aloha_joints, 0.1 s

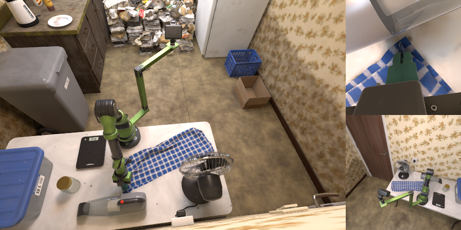R joints 39 15 -6 143 -7 1 18, 229 -235 768, 23 -27 -93, -83 -56 -4, 3. Camera 534 -223 1819, -32 44 -84, 78 62 3
[0.680, 0.266, -0.106, 2.491, -0.116, 0.024, 0.307, 0.03]

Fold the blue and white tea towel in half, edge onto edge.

[0.599, 0.283, -0.162, 2.465, -0.111, 0.038, 0.323, 0.34]
